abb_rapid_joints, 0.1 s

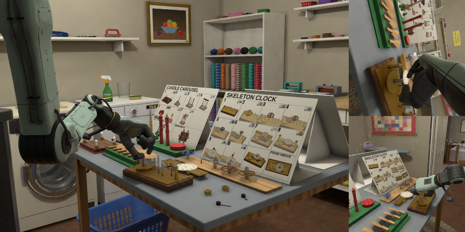R joints -25 0 101 -47 -74 16, 550 39 76, 7 -60 -80, 100 0 9, 12, tips 23 34 129, 23 78 131, 8 52 89, -13 49 79. Torso joints 715. Base. Camera -456 -642 415, 86 49 -16, 49 -87 -3
MoveAbsJ [-25.0,0.2,100.7,-47.4,-74.5,15.6], vmax, fine, tool0;
g_MoveTo 12.0;
Set_thumb [22.5,34.2,128.6];
Set_index [23.2,78.1,130.5];
Set_middle [8.0,52.3,88.9];
Set_ring [-13.5,48.6,79.1];
Set_torso [714.8];
Set_base [0.0,0.0,0.0];

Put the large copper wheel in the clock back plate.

MoveAbsJ [-20.7,1.2,103.3,-45.2,-74.5,10.1], vmax, fine, tool0;
g_MoveTo 11.9;
Set_thumb [22.6,33.7,128.5];
Set_index [23.3,78.5,130.6];
Set_middle [8.0,52.4,89.7];
Set_ring [-13.5,48.7,80.0];
Set_base [0.1,0.0,0.0];
